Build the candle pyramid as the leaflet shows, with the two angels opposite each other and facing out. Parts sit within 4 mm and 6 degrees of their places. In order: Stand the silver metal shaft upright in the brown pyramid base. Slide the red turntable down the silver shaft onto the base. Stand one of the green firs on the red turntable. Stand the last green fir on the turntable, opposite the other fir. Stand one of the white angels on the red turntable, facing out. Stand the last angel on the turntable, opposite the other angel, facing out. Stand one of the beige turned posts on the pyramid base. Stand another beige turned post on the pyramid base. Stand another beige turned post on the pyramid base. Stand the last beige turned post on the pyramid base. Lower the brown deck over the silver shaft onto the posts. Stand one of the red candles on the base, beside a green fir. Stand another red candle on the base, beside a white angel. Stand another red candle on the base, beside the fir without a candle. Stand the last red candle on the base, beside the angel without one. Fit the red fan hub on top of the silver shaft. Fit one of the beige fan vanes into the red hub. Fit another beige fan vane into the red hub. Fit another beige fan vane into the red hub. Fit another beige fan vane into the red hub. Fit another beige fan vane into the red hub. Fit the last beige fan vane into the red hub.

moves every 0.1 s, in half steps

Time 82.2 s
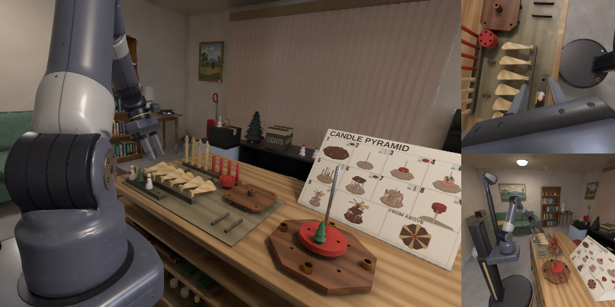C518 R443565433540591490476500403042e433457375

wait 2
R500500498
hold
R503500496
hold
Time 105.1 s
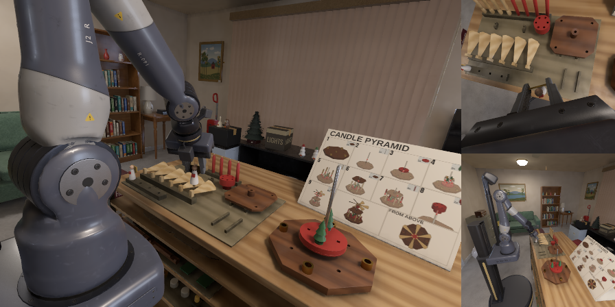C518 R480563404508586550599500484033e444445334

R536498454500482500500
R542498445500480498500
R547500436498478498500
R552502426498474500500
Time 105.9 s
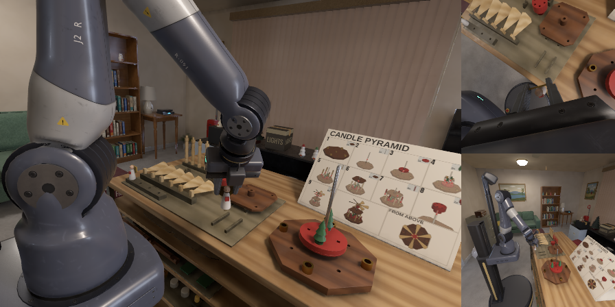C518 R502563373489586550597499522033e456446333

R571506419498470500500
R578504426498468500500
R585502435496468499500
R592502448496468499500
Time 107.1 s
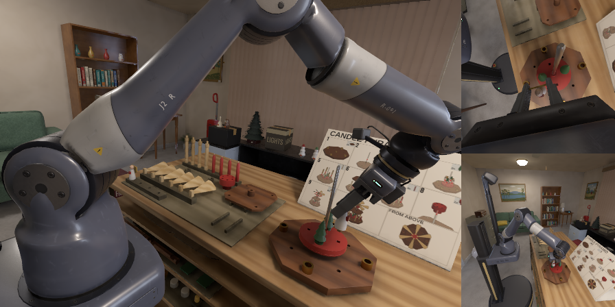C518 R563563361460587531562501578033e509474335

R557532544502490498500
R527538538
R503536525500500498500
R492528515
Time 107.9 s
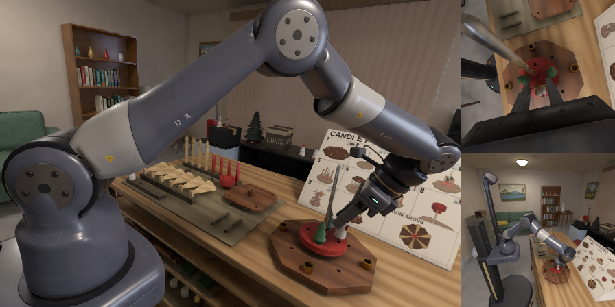C518 R568574368460587530560500580033e517485340

hold
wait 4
R496498499
hold
hold
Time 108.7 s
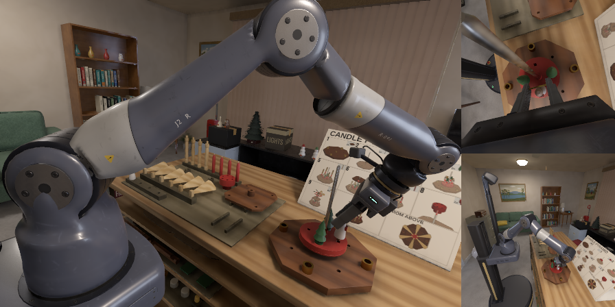C518 R568574369460587530560500580033e516485340

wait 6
R498500500
R500502498498500498500
R500506498
R498506500
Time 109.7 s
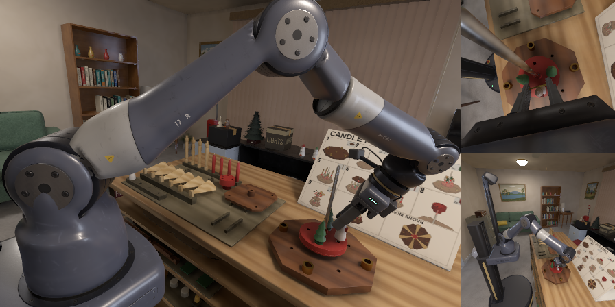C518 R568575368461587529560500580033e516485341

R498506500
R498508500
R498508500
R498508500
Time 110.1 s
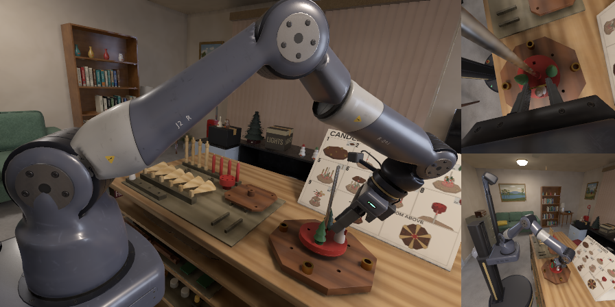C518 R568577368461587529560500580033e517486341

R498506500
hold
hold
hold
R498500500500500500514
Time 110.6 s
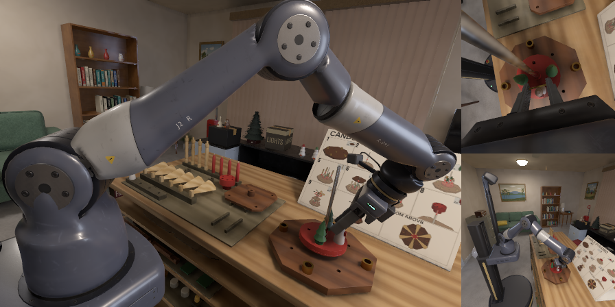C518 R568578368461587529560500580033e517486341

R498500500500500500513
hold
hold
R498492500
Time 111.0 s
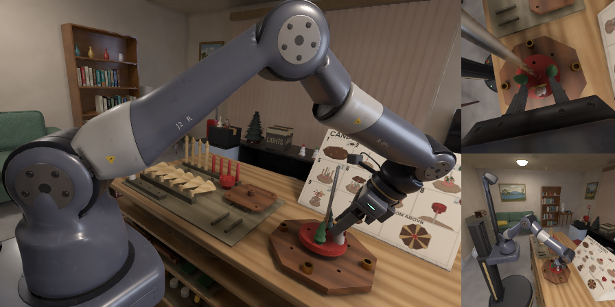C518 R568578368461587529560500580046e517486341

R498484500
R498474500
R498466500
R504456501
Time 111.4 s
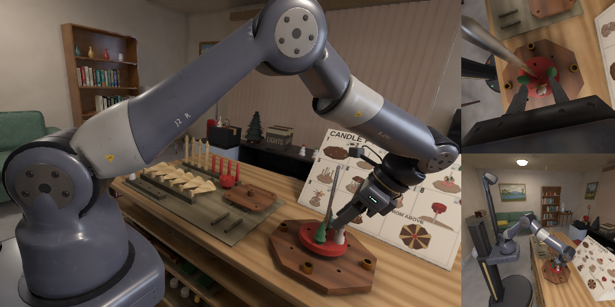C518 R568573369461587529560500580046e516484341

R513448506
R524434515
R533420525
R530412534
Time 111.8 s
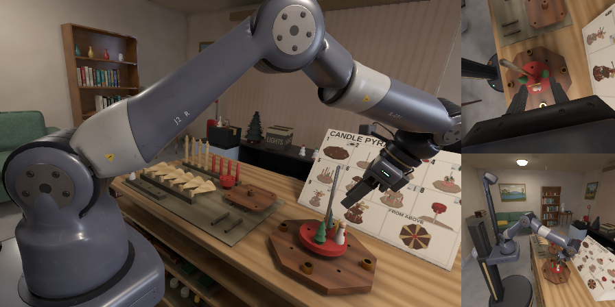C518 R573559372461587529560500580046e516484342

R518412545
R493428552500504500500
R466452558502508500500
R442476559502514500500
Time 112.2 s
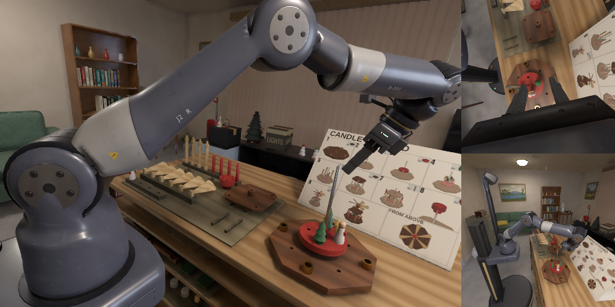C518 R572544383462587530562500579046e513482346

R424496556500520500500
R412508553500524500500
R406514552500528500500
R405514550500528500500
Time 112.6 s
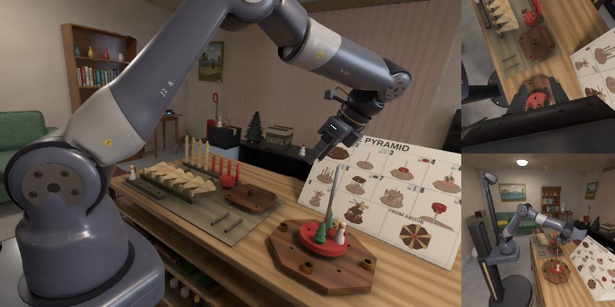C518 R554546395468587537575500566046e498467348

R405514546502528500500
R407514544502528500500
R405514544500530500500
R404514542500528500500
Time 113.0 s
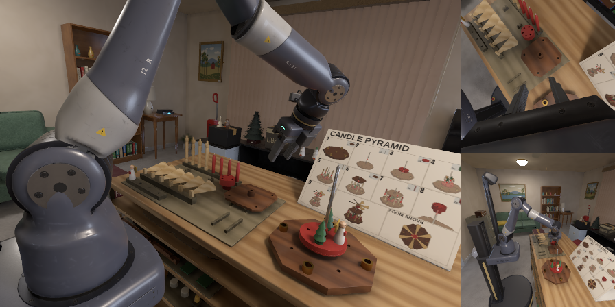C518 R534549405477587543588499548046e481456349

R404516542500528500500
R406516542500528502500
R404514540502528502500
R404514540502528500500
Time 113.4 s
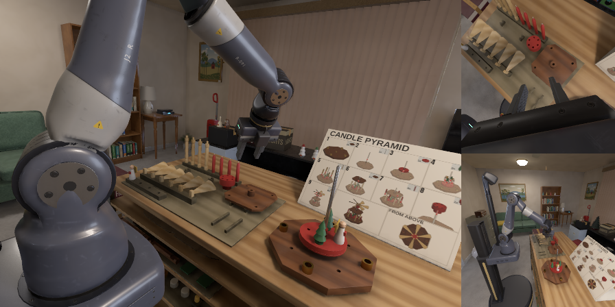C518 R513553415486587548596500528046e467450348

R404514538500528500500
R404516538500528500500
R408514538502528500500
R415514535502526500500
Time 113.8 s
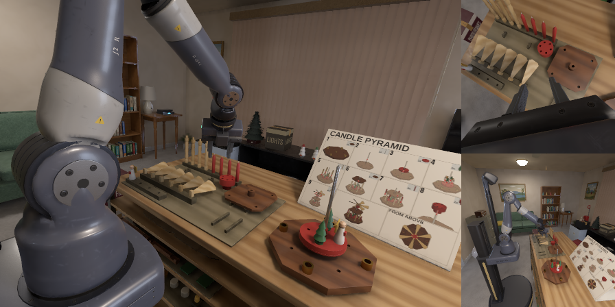C518 R492557424497587550600499506046e455447347

R423512530502522500500
R434510526502520502500
R446508523500516502500
R453506520500514500500
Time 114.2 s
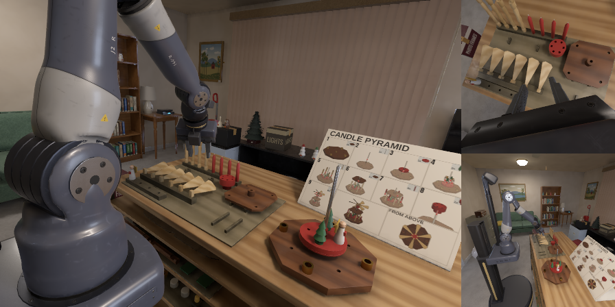C518 R477559430505587550600500491046e450447348

R457506517500512500500
R462506515502512502500
R464506513502512502500
R468504512500510500500
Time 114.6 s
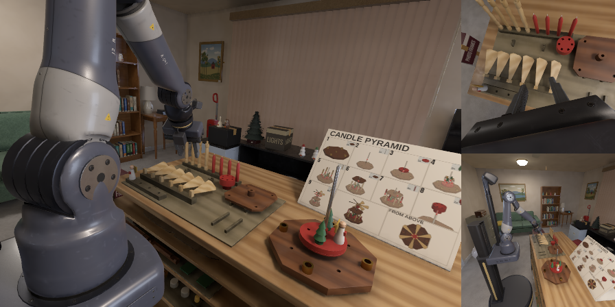C518 R468561433509586549598500482046e447447350

R470504512500508500500
R468504512500510500500
R468504512500510502500
R468504512500510502500
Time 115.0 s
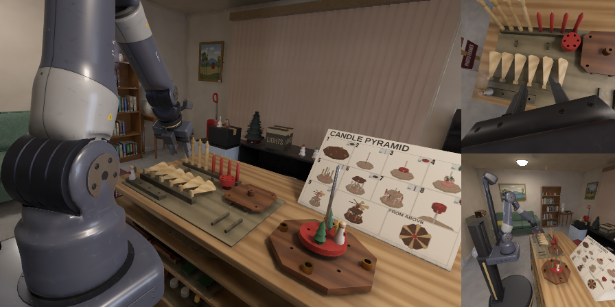C518 R461562436513587548597500475046e445448353

R468506512502510500500
R466506512502510500500
R464506513500512500500
R457508517500514500500
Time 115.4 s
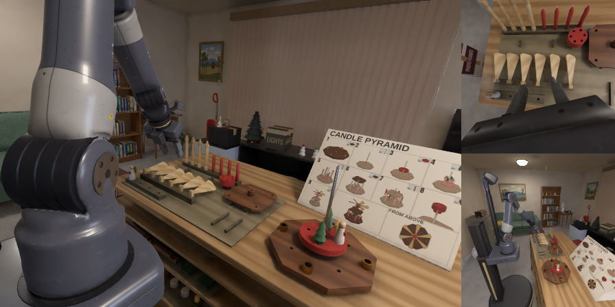C518 R454563439517586547594499467046e442449357

R451508522500516502500
R442510525500518502500
R430512529500522500500
R419514534502524500500
